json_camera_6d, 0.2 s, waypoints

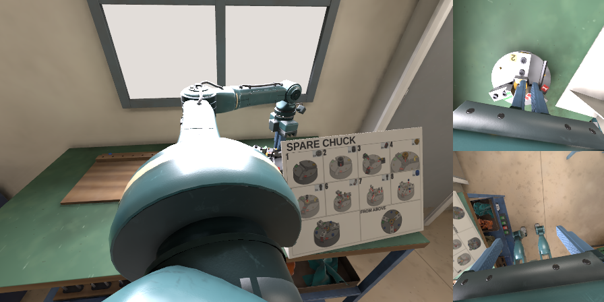R 452 176 20, 0 83 56, 18 55 -82, 110. L 200 -17 694, 1 83 56, 29 54 -79, 12. Base. Head 80 34. Camera 489, 0 -83 -56
{"right": {"position": [0.452, 0.176, 0.020], "rotation": [0.984, -0.100, 0.148, 0.179, 0.548, -0.817], "gripper": 0.110}, "left": {"position": [0.200, -0.017, 0.694], "rotation": [0.956, -0.170, 0.238, 0.292, 0.537, -0.792], "gripper": 0.012}, "base": [0.000, 0.000, 0.000], "head": [1.391, 0.590]}

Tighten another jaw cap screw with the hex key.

{"right": {"position": [0.451, 0.176, 0.020], "rotation": [0.984, -0.100, 0.148, 0.179, 0.548, -0.817], "gripper": 0.110}, "left": {"position": [0.191, -0.027, 0.687], "rotation": [0.957, -0.170, 0.237, 0.291, 0.536, -0.792], "gripper": 0.017}, "base": [0.000, 0.000, 0.000], "head": [1.389, 0.590]}
